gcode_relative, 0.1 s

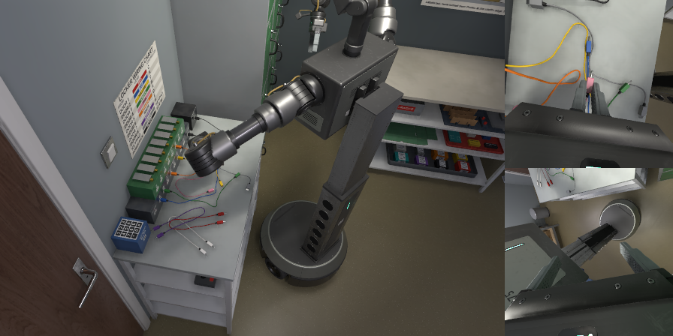R 316 -140 480, -34 44 -83, 59 -59 -55, 110. L 348 412 84, 23 -35 -91, -84 -55 0, 11. Base. Camera -506 1050 1348, 44 -46 -77, -68 -73 5

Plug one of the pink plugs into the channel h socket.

T2 G91 G1 X10.9 Y-14.5 Z1.8 A0.4 B0.4 C10.0 S0.0
